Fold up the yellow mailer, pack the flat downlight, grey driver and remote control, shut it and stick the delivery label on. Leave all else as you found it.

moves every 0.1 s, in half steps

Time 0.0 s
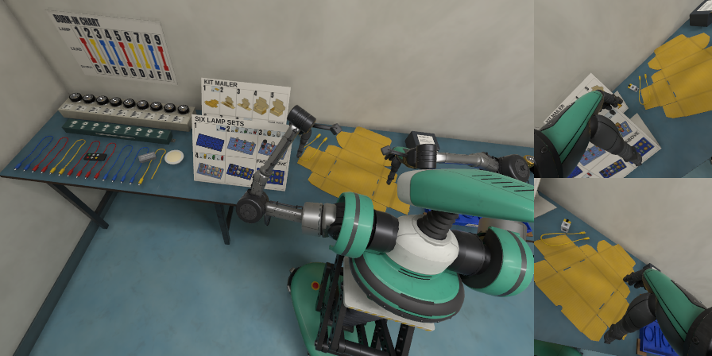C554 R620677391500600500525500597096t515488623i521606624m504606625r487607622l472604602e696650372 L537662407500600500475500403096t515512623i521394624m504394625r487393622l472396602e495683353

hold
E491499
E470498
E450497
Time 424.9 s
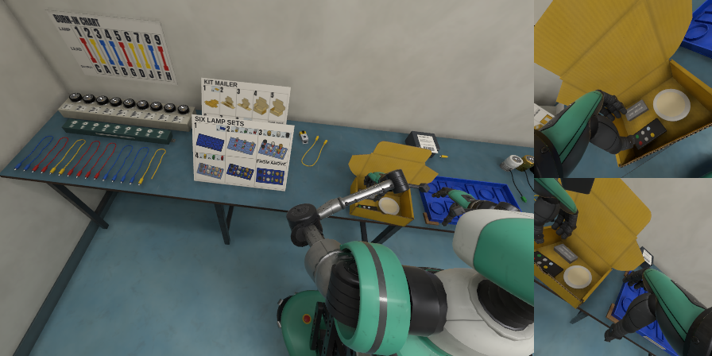C554 R670696361500600508505492600096t515490624i521603625m504603625r487604621l472602603e727650270 L618707385499600492480492402044t515483625i521424626m504424626r488424622l473422610e535673333

L485464508508500497500e479486506
L470472501508502499500
L453480493506504499500
L440486488504504500500
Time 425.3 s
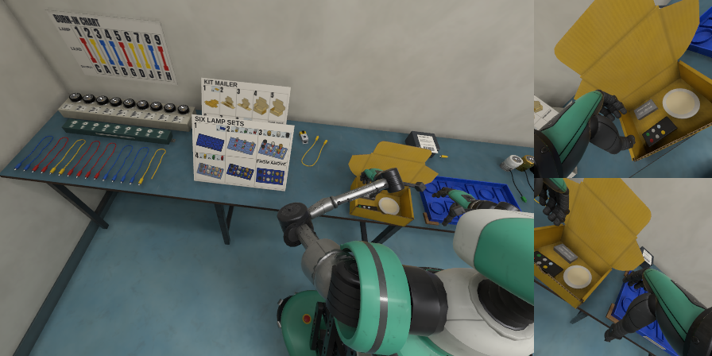C554 R670697361500600508505492600096t515490624i521603625m504603625r487604621l472602603e727650270 L612702385499600497479497402044t515482625i521424626m504424626r488424622l473422610e528671332

L438484488504504498500
L440486486504504498500
L440488488504504500500
L440488488504504500500
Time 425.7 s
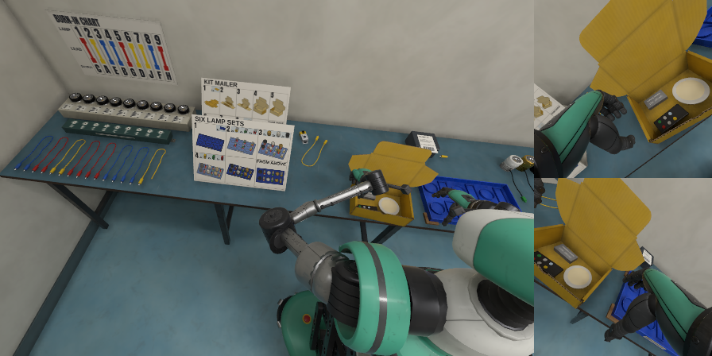C554 R670696361500600508505492600096t515490624i521603625m504603625r487604621l472602603e727650270 L599699382501600501476501403044t515482625i521424626m504424626r488424622l473422610e515670327

L440488488504504500500
L438488488504504500500
L441486490504504500500e438470468
L459490492
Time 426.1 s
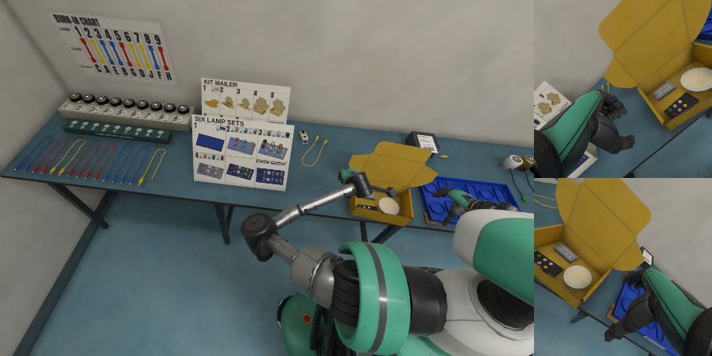C554 R670696361500600508505492600096t515490624i521603625m504603625r487604621l472602603e727650270 L585696380501600505473505404044t515482625i521424626m504424626r488424622l473422610e502665320

L484496498500502500500
hold
hold
hold
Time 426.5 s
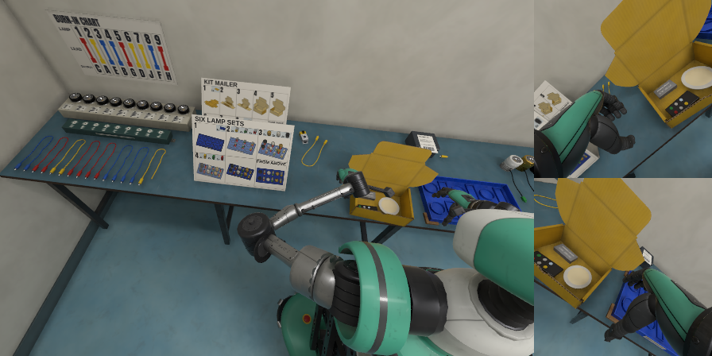C554 R670697361500600508505492600096t515490624i521603625m504603625r487604621l472602603e727650270 L584696380501600504472505404044t515482625i521424626m504424626r488424622l473422610e499664319

hold
B501498500
B505488500
B512474500
B518461501
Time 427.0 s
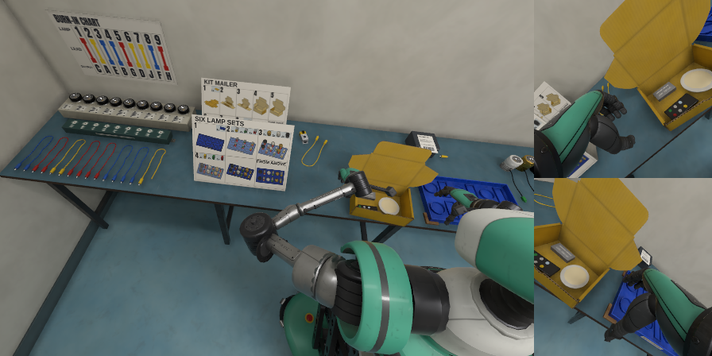C554 R673696363501600509505491599096t515490624i521603625m504603625r487604621l472602603e732650272 L588696381502600505472505404044t515482625i521424626m504424626r488424622l473422610e505664321

B521453501
B522451500
B521454500
L492498497 B517463501
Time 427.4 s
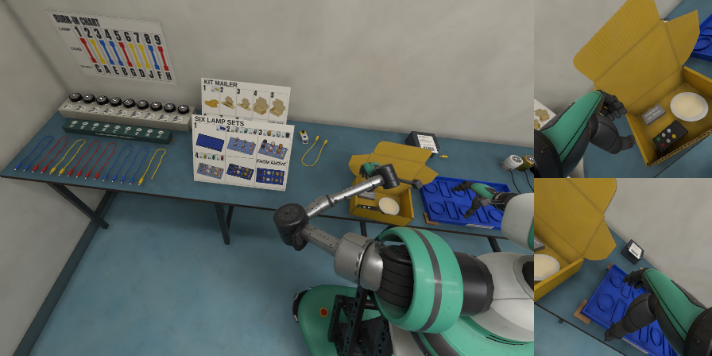C554 R697697371500600508505492600096t515490624i521603625m504603625r487604621l472602603e753650279 L611696389501600504472504404044t515482625i521424626m504424626r488424622l473422610e526664328

B511476501
hold
hold
hold
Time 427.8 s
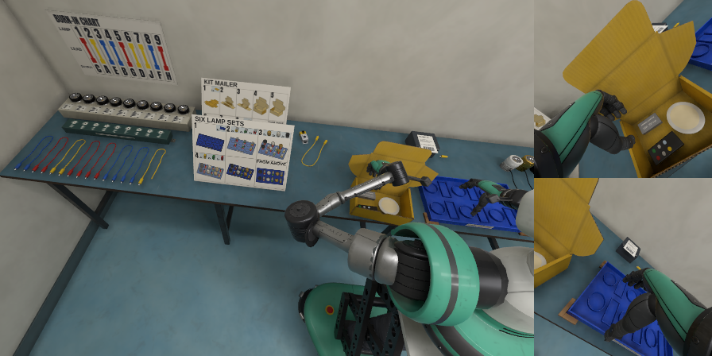C554 R702697373500600508505492600096t515490624i521603625m504603625r487604621l472602603e759650281 L617696391501600504473504404044t515482625i521424626m504424626r488424622l473422610e532664330

hold
hold
L498502498500514502500t500499500i500501500m500501500r500501500l500501500
L485504493498530502500
